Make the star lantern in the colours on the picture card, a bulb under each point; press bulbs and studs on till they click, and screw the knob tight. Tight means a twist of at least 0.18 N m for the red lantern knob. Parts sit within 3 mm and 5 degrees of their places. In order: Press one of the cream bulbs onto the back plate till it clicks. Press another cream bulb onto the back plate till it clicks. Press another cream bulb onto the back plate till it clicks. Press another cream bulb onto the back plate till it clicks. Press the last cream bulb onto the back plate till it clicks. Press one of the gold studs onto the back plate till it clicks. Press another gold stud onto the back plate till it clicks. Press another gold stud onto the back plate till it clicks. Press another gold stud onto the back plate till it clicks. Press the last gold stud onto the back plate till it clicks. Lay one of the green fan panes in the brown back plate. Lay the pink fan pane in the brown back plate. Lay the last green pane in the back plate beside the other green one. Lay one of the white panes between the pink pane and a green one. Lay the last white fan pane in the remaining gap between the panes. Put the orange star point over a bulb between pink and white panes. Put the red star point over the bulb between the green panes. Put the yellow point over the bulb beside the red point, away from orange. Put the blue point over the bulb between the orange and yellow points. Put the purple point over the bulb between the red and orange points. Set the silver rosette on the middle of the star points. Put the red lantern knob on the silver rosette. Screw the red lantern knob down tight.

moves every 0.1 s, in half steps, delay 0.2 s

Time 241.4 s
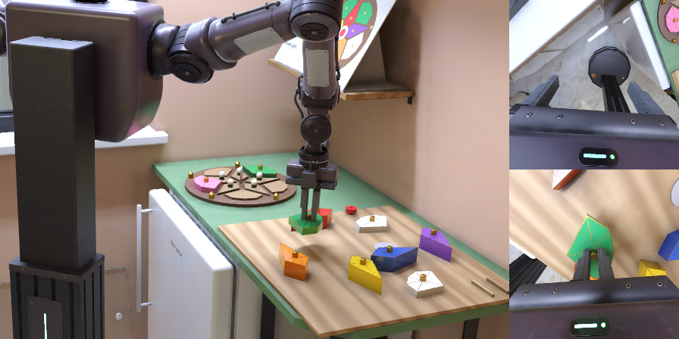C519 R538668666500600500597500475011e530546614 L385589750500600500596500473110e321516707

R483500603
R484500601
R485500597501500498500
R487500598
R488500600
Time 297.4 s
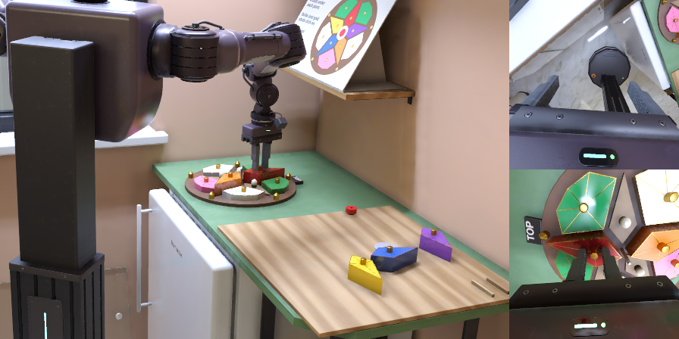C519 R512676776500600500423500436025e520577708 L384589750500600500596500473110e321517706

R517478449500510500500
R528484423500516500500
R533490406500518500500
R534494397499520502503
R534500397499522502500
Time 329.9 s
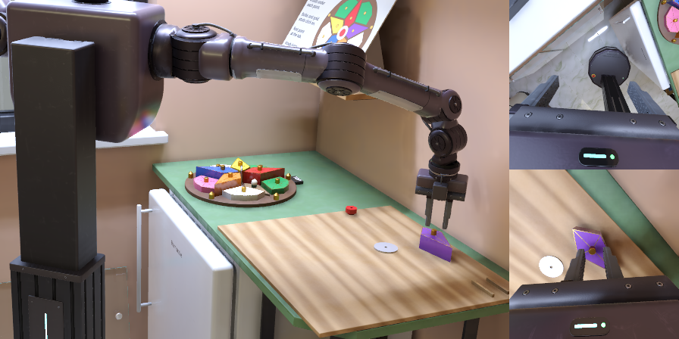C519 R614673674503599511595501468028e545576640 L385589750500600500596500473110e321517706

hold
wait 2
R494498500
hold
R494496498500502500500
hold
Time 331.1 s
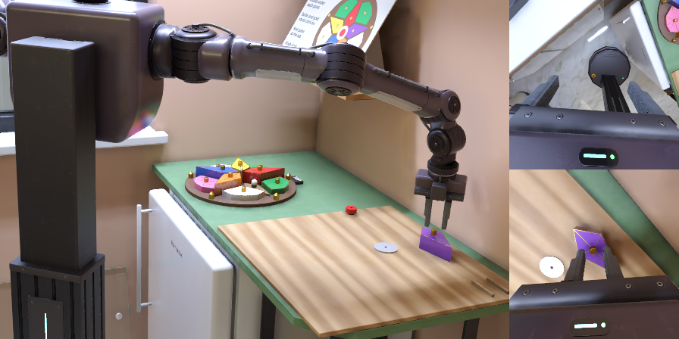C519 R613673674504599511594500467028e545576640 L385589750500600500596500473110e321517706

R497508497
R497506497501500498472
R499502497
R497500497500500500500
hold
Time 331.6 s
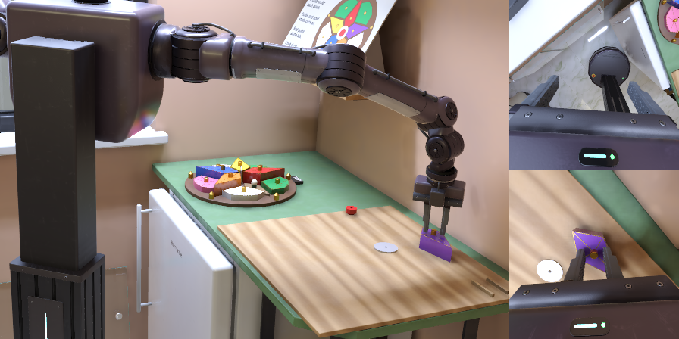C519 R613677674504599511595500467028e546577640 L385589750500600500596500473110e321517706

hold
hold
hold
hold
hold
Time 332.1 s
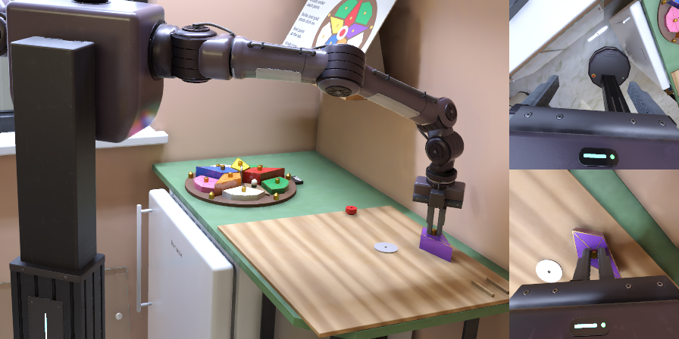C519 R613677674504599511595500467011e546577641 L385589750500600500596500473110e321517706

hold
R496486499500498500500
R496474499500494500500
R496476499500484500500
R496486499500474500500
R496492499500466500500
R496492499500464500500
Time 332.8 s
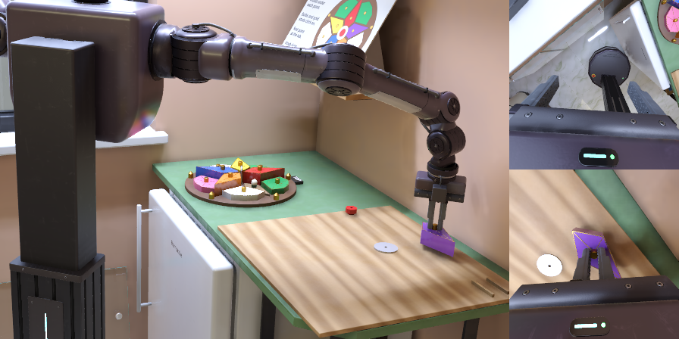C519 R613674674503599511597500476011e545576640 L385589750500600500596500473110e321517706

R498480499500470500500
R496464500500476500500
R486456497
R472456496500496500500
R441462497
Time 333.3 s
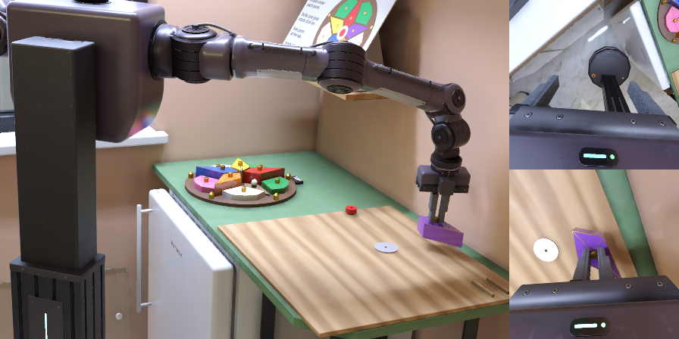C519 R613668674500599512600500504011e546575642 L385589750500600500596500473110e321517706

R416472501e476514410
R418482502e475508429
R431492502e479496452
R438496507e483488464
R435496508e480486467
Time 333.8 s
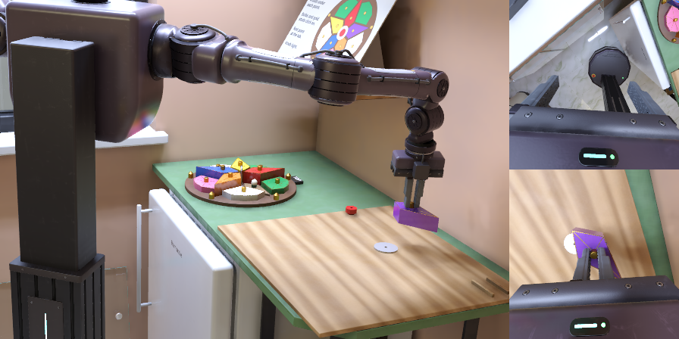C519 R596661674500599512600499504011e540578622 L384589750500600500596500473110e321517706

R419496517e485482467
R404498528e486476474
R401500542
R406500559
R414500566
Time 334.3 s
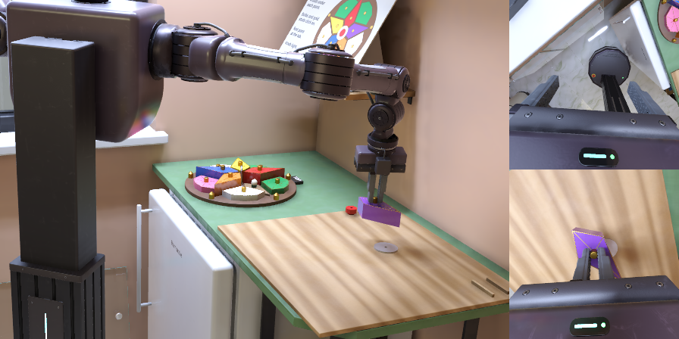C519 R575660679500599511600500504011e536573612 L385589750500600500596500473110e321517707

R420500571
R425498577
R426496579
R429496582
R433498584
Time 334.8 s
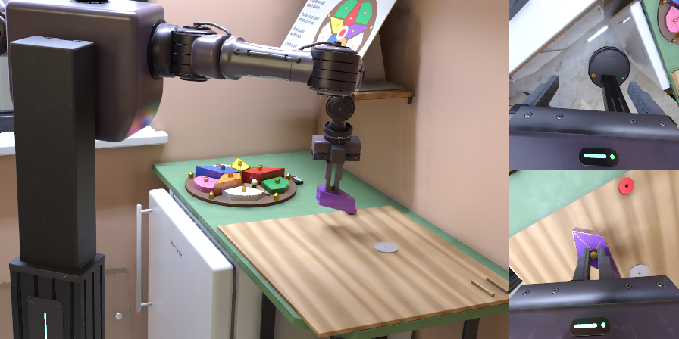C519 R552661700499599511600500504011e539573620 L385589750500600500596500473110e321516707

R435498585
R437498583
R439498584
R436498585e506502600
R433498584e496498603
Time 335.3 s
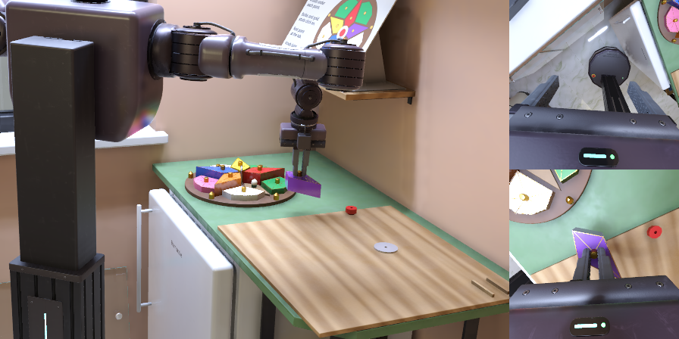C519 R534661723499599511600500504011e546575642 L385589750500600500596500473110e321516707

R434496586e488502602
R438498588e479506603
R446502589e471506600
R452514578e468504593
R459522564e468508575
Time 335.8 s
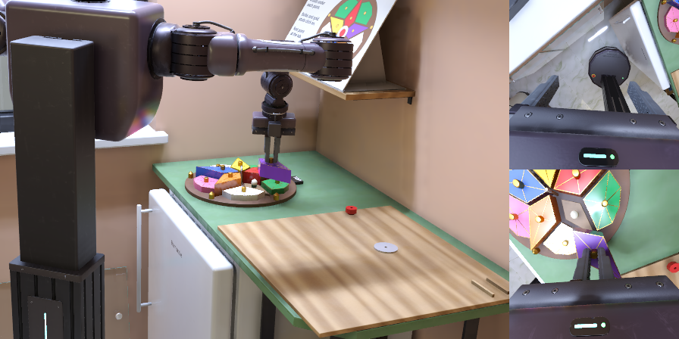C519 R516661748499599511600500504011e544576671 L385589750500600500596500473110e321516707

R475522538
R487522512
R496516499
R501504496
hold
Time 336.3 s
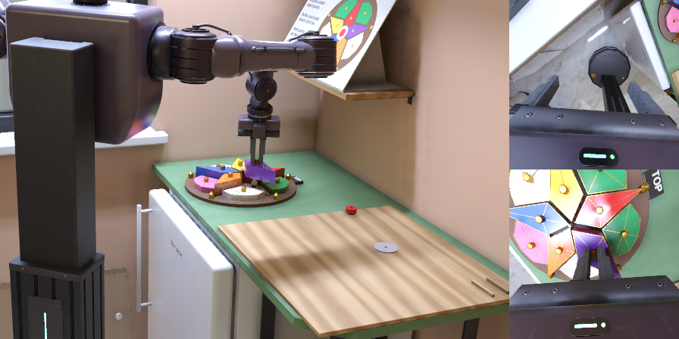C519 R509667761499599511600500504011e537579687 L384589750500600500596500473110e321517706

hold
hold
hold
hold
R501498496
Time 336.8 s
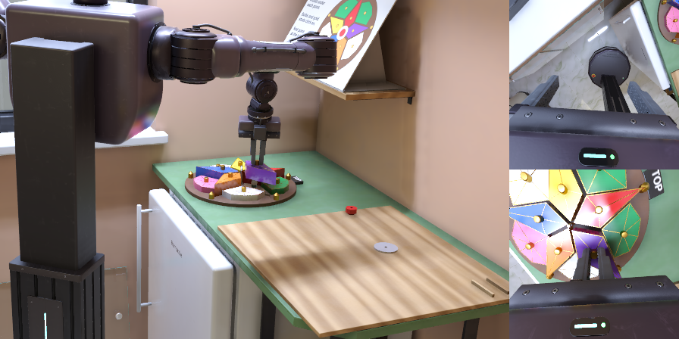C519 R509668761499599511600500504011e537579687 L384589750500600500596500473110e321517706

R501498496
hold
hold
R494506498
R490516498
R492520499
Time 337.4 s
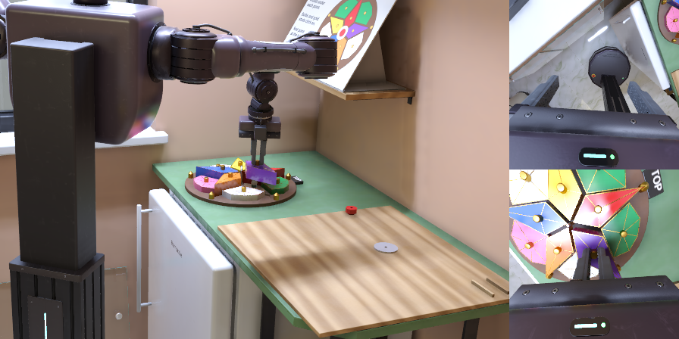C519 R509668760499599512600500504011e537579687 L384589750500600500596500473110e321517706

R494520498
R497518497
R499514497
R499510497
R499510497
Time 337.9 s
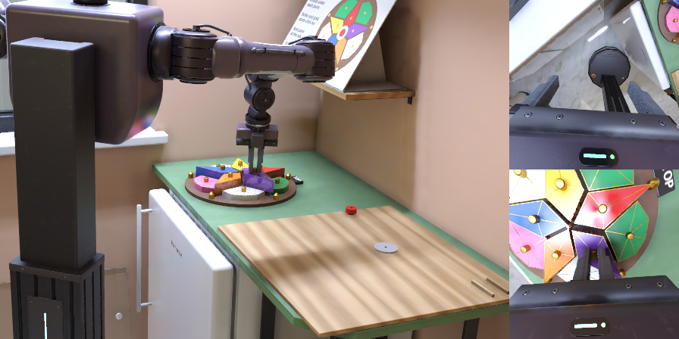C519 R508673760499599511600500504011e536581688 L384589750500600500596500473110e321517706

R499508497
R498506499
R499504497
R499504497
hold
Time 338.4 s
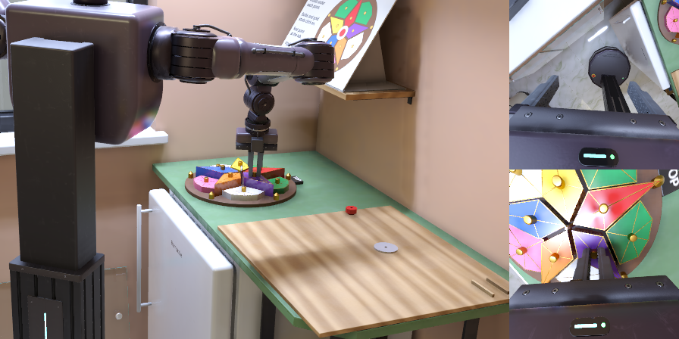C519 R508676760499599511600500504011e536583688 L384589750500600500596500473110e321517706

hold
R499498497500500500515
R499498497500500500513
hold
hold
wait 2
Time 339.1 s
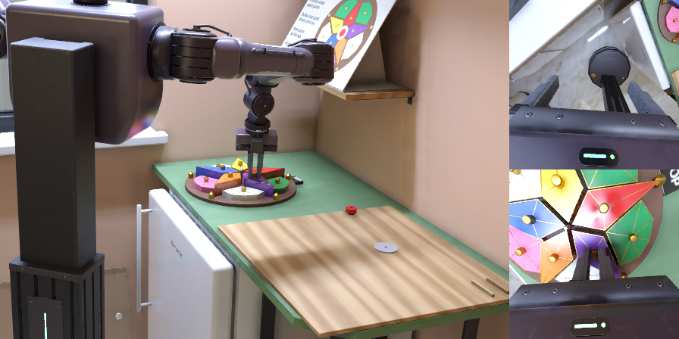C519 R508677760499599512600500504019e536583688 L384589750500600500596500473110e321517706

R500496496
R503484492
R512470485500498500500
R531468462498496499500
R551476438498494499500
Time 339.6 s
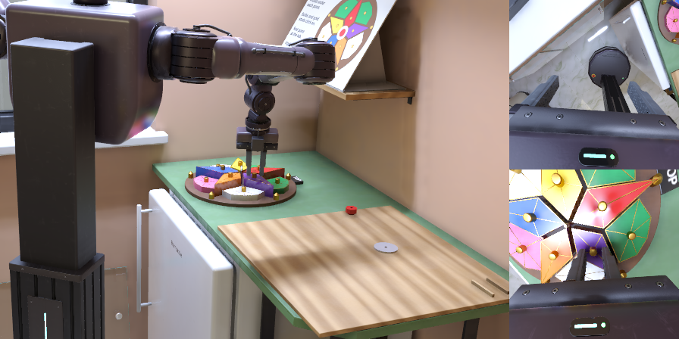C519 R508674759499599511600500505024e536582687 L384589750500600500596500473110e321517706

R560488424497492501500
R562496419496492500540
R564500419496492499540
R566502420498492499540
R567500418496490500540
